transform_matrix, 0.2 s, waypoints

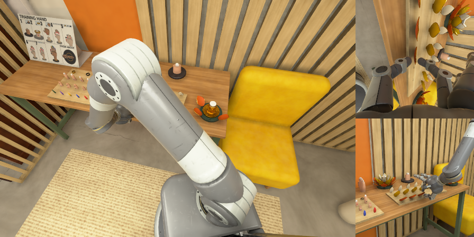R 591 293 63, 68 -33 -66, 59 -29 75, 14, tips 0 -20 176, 30 124 157, 0 18 178, -30 124 157. Base. Head -10 56. Camera 10 144 772, 55 -10 -83, -17 -98 0
matrix: 0.443 0.588 0.677 0.591 0.896 -0.294 -0.332 0.293 0.004 0.754 -0.657 0.063; gripper: 0.014; thumb: 0.000 -0.020 0.176; index: 0.030 0.124 0.157; middle: 0.000 0.018 0.178; ring: -0.030 0.124 0.157
base: 0.000 0.000 0.000
head: -0.175 0.976

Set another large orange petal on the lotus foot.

matrix: 0.449 0.586 0.674 0.603 0.893 -0.291 -0.342 0.287 -0.004 0.756 -0.655 0.052; gripper: 0.000; thumb: 0.000 -0.012 0.176; index: 0.030 0.123 0.158; middle: 0.000 0.011 0.178
base: 0.000 0.000 -0.001
head: -0.177 0.976
